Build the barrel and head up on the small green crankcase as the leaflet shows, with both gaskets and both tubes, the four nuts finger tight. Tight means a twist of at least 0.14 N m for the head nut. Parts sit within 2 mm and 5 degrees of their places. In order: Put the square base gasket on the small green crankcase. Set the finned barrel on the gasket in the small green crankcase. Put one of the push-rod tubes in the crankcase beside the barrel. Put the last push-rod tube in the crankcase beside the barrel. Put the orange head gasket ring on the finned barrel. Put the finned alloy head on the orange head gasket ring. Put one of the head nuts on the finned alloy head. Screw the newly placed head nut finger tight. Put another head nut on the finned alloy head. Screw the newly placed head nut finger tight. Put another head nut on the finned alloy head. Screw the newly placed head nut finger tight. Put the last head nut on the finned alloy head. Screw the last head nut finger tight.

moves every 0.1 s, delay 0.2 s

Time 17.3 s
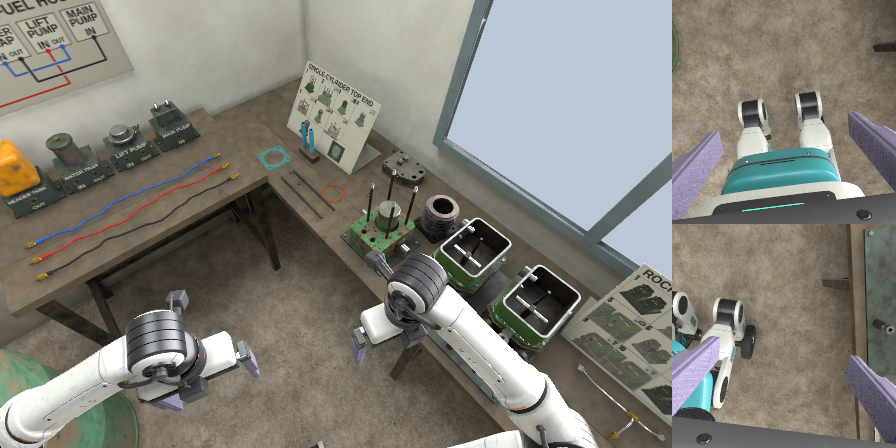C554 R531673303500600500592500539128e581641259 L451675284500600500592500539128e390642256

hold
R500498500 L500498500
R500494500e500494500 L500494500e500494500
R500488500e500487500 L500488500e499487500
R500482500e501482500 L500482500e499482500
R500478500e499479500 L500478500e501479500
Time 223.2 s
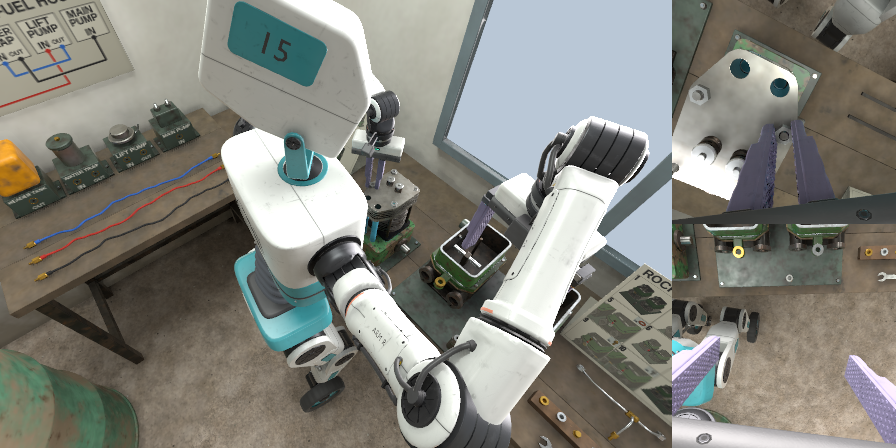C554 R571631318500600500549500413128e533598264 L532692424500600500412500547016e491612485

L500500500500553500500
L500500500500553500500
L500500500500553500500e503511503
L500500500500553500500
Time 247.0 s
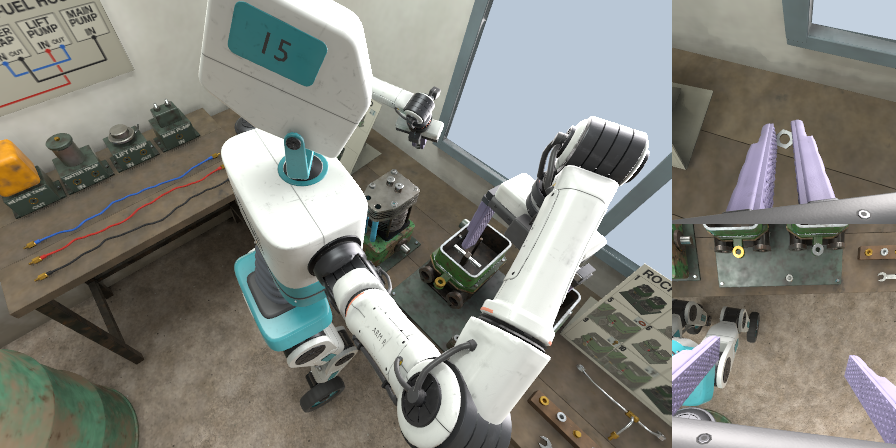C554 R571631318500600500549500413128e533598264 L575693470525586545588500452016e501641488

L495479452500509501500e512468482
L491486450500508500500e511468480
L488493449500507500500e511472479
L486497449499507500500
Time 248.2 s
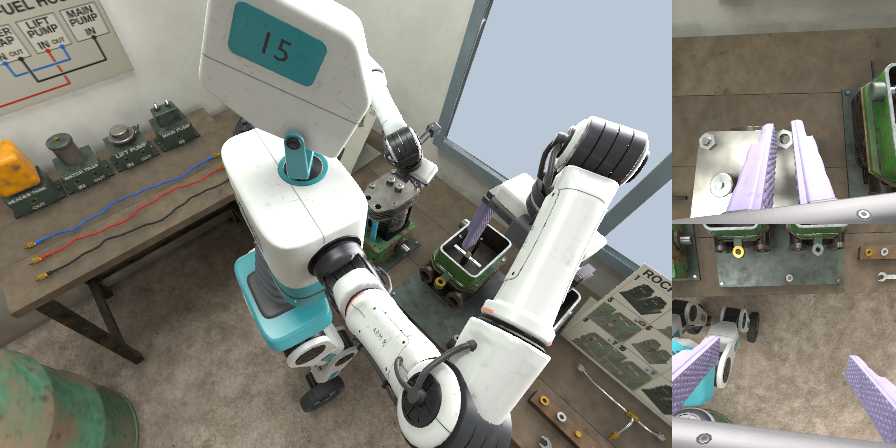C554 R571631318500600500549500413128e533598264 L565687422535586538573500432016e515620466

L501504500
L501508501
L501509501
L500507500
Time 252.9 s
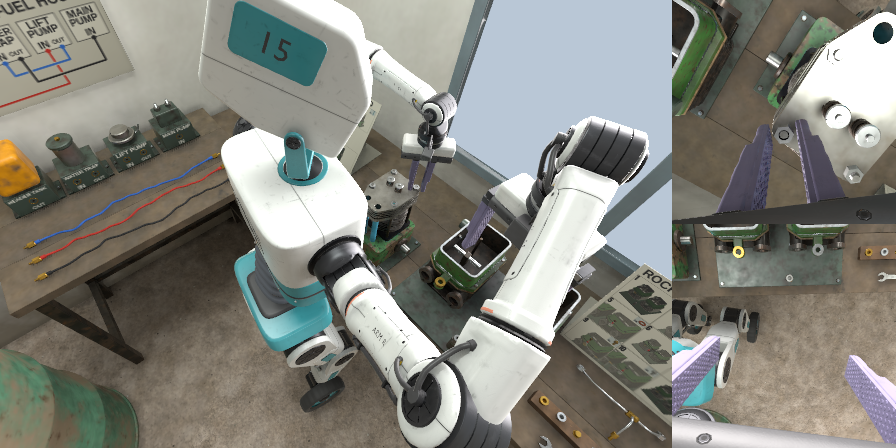C554 R571631318500600500549500413128e533598264 L564692421500600500401500487025e508612470

hold
hold
L500500500500500500475
hold
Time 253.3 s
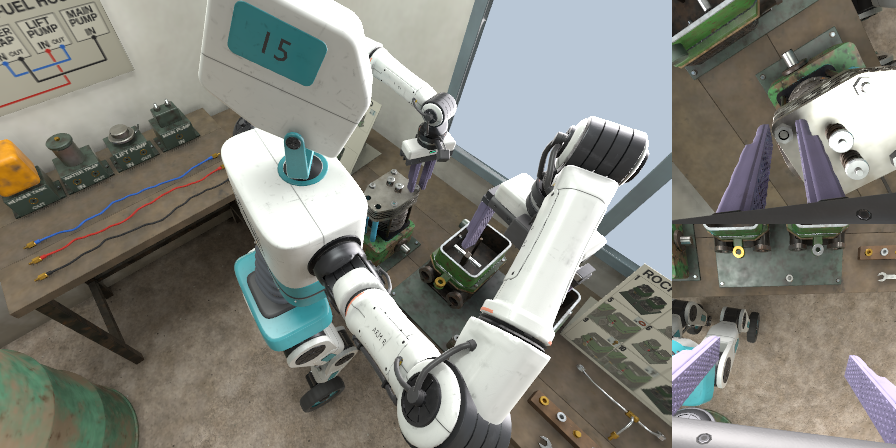C554 R571631318500600500549500413128e533598264 L564692421500600500404500471025e508611469

hold
hold
hold
hold
hold
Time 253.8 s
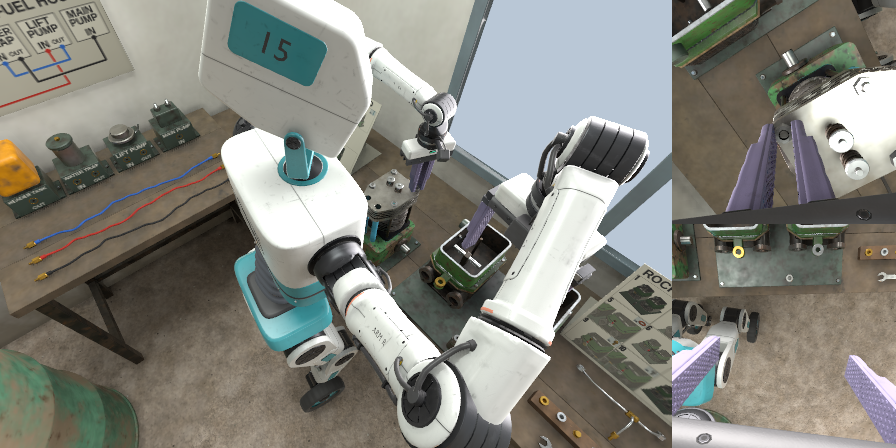C554 R571631318500600500549500413128e533598264 L564692421500600500404500471016e508611469

hold
L500501500
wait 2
L500501500500522500500
L500501500500545500500
L500501500500553500500
L500501500500554500500
L500501500500554500500
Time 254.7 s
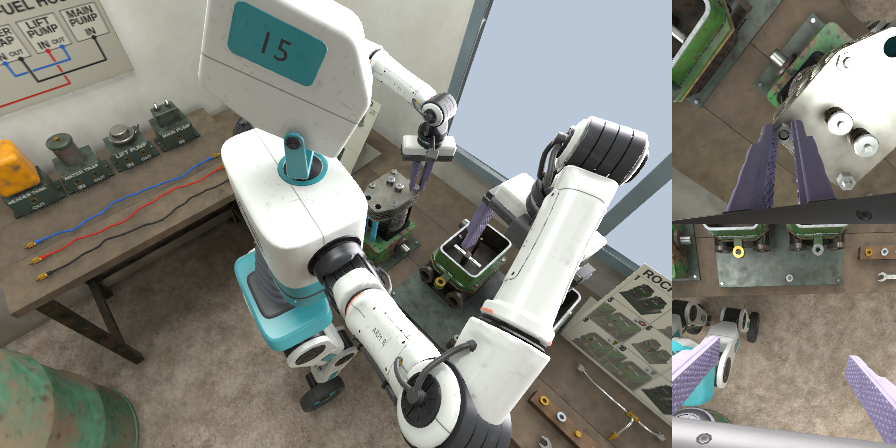C554 R571631318500600500549500413128e533598264 L564692421500600500406500533016e509615471

L500501500500553500500
L500501500500553500500
L500501500500553500500
L500500500500553500500
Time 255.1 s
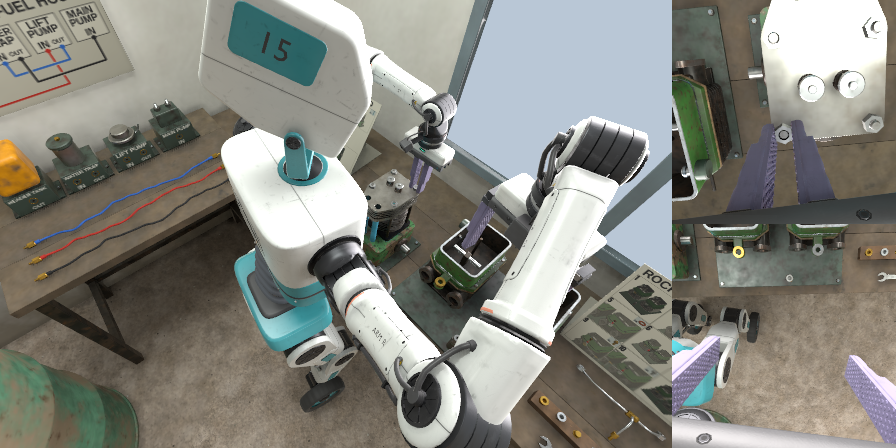C554 R571631318500600500549500413128e533598264 L564692421500600500458500591016e510620473

L499500500500553500500
L499500500500554500500e502507501
L499500500500554501500
L499500500500553500500
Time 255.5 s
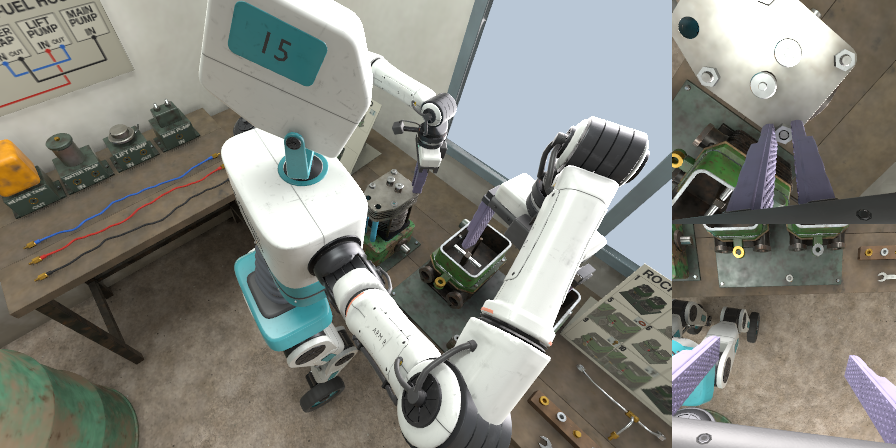C554 R572631318500600500549500413128e533598264 L564692421500600500528500596016e511624474

L500500500500553500500
L500500501500553500500
L500500501500553500500
L500500501500553500500
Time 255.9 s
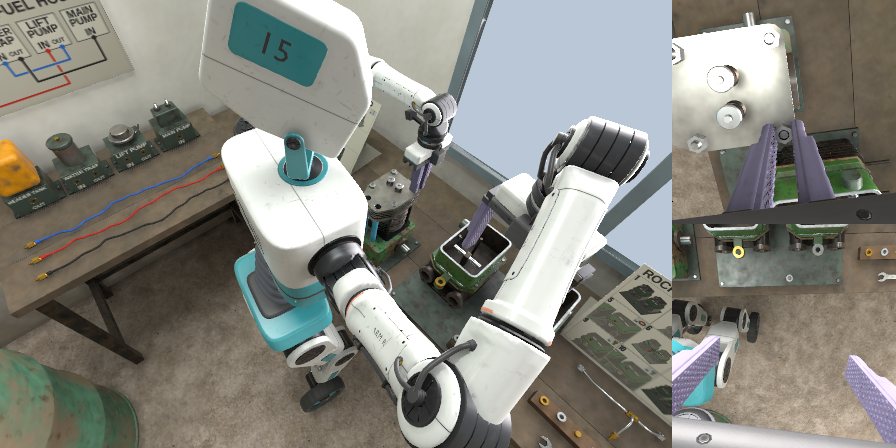C554 R571631318500600500549500413128e533598264 L564692421500600500593500538016e512628475

L500500501500553500500e501503500
L500500501501553500500
L500500501501553500500
L500500501500553500500
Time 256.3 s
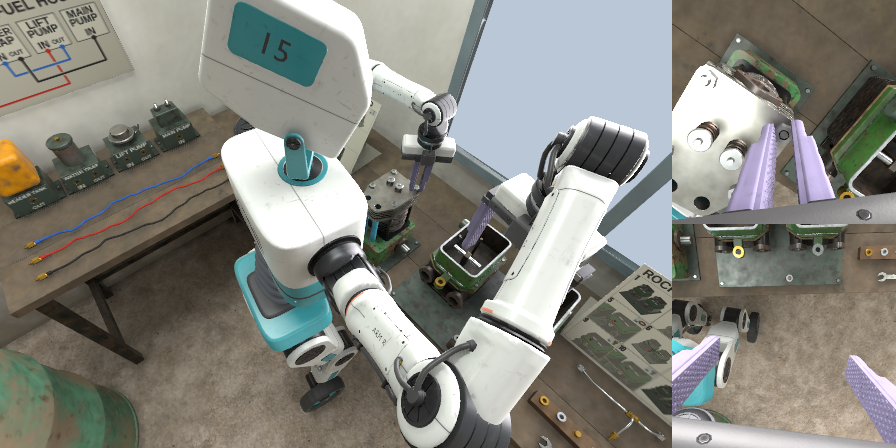C554 R571631318500600500549500413128e533598264 L564692421500600500595500469016e512631475

L500500501500554500500
L500500501500554500500
L500500501500553500500
L501500500500553500500
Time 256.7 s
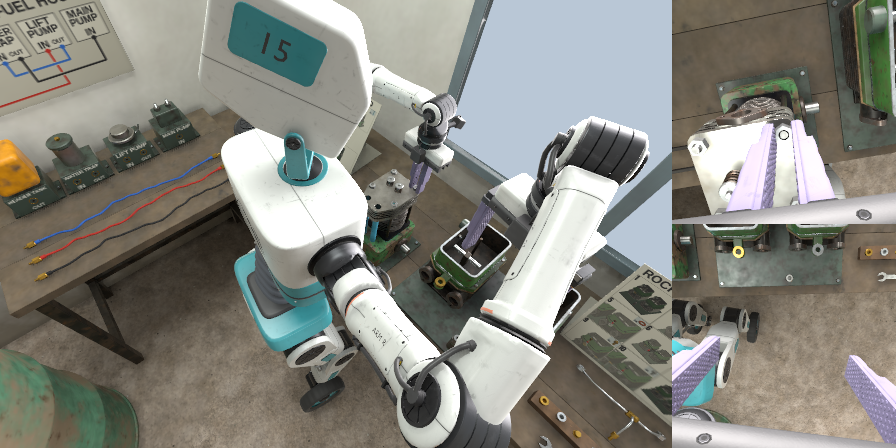C554 R571631318500600500549500413128e533598264 L564692421500600500543500410016e513634475

L501500500500549500514
L501500500500531500509
hold
hold
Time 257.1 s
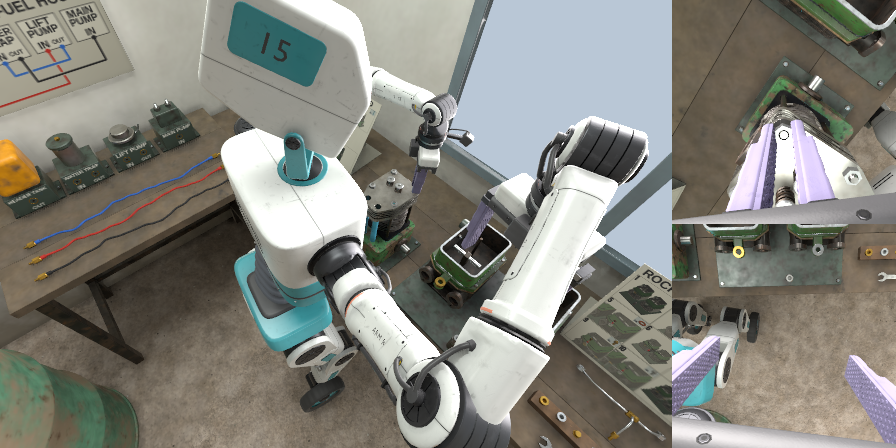C554 R571631318500600500549500413128e533598264 L564692421499600500477500403016e514636475

hold
hold
L499500500
hold
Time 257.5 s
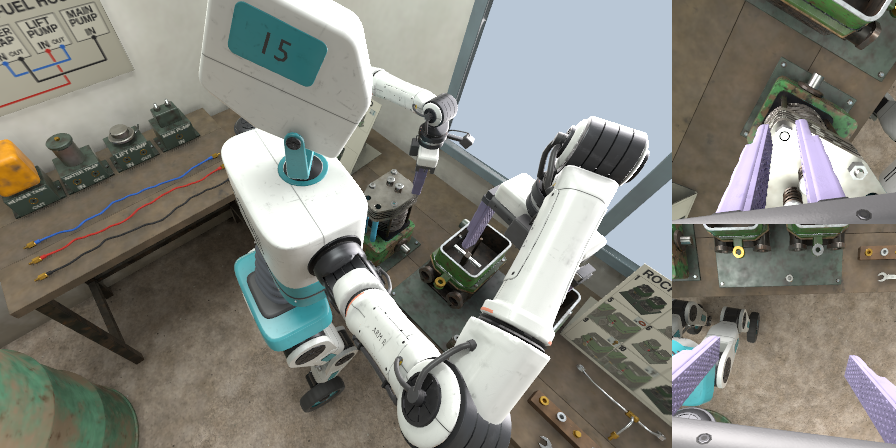C554 R571631318500600500549500413128e533598264 L564692421500600500477500403025e514636475

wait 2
L500500500500477500500
L500500500500454500500e498491500
L500500500500446500500
L500499500500445500500
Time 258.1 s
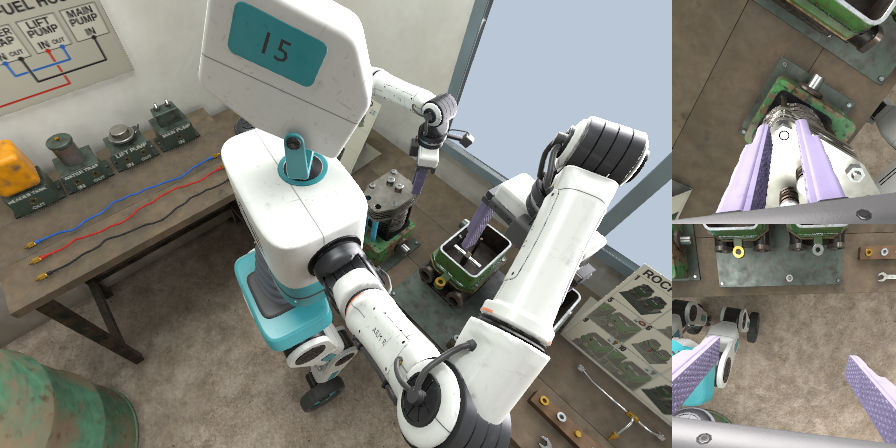C554 R571631318500600500549500413128e533598264 L564692421499600500501500400025e513634475

L500500500500444500500
L500500500500444500500
L500500500500445500500
L500500500500445500500
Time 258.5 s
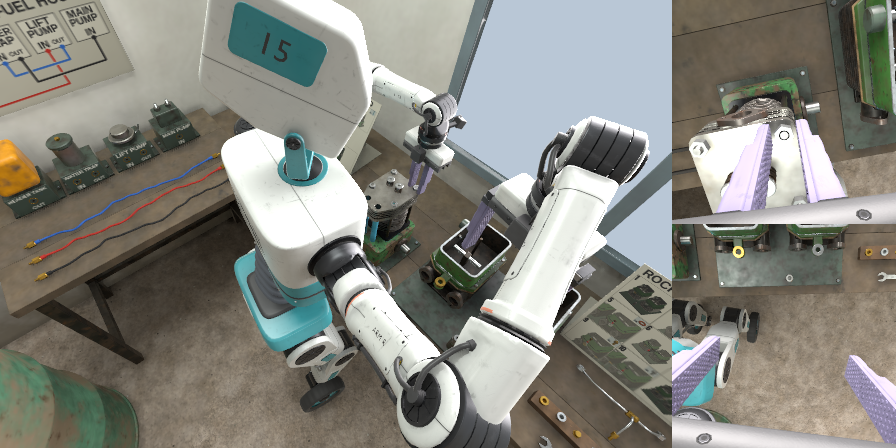C554 R571631318500600500549500413128e533598264 L564692421500600500575500434025e513632475

L500500500500445500500
L500500500500445500500
L500500500500445500500
L500500500500444500500e497488499
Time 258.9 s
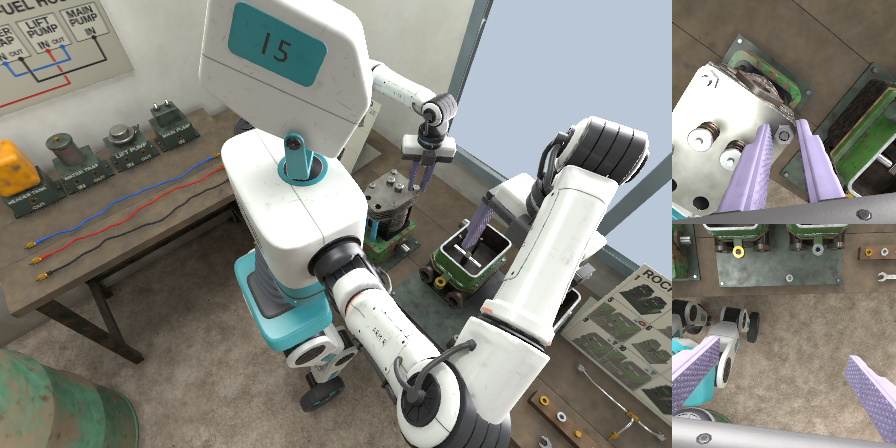C554 R571631318500600500549500413128e533598264 L564692421500600500599500510025e512629475

L500500500500444500500
L500500500500445500500
L500500499500445500500
L500500500500445500500
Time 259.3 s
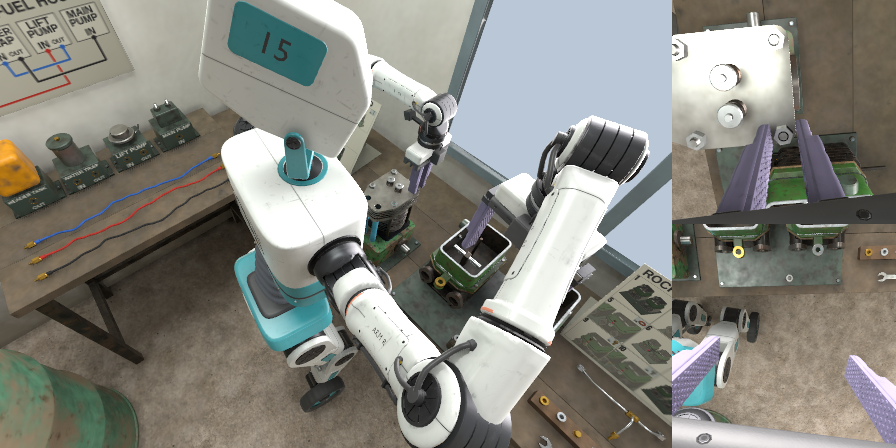C554 R571631318500600500549500413128e533598264 L564692421500600500558500581025e511625474

L500499500500445500500
L500500500501445500500
L501500500501445500500
L500500500500445500500
